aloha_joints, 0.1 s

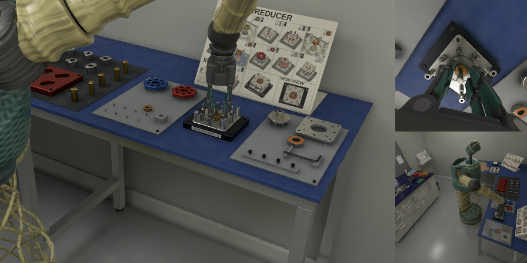R joints 125 34 29 113 -72 -45 15, 680 -231 53, 0 0 -100, 65 -76 0, 32. Torso joints 705. Base. Camera -329 -1062 722, 64 58 -50, 69 -72 5
[2.186, 0.588, 0.500, 1.965, -1.249, -0.791, 0.259, 0.28, 0.705, 0.000, 0.000, 0.000]

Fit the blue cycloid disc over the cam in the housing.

[2.223, 0.607, 0.521, 1.974, -1.219, -0.837, 0.240, 0.28, 0.706, 0.000, 0.000, 0.000]
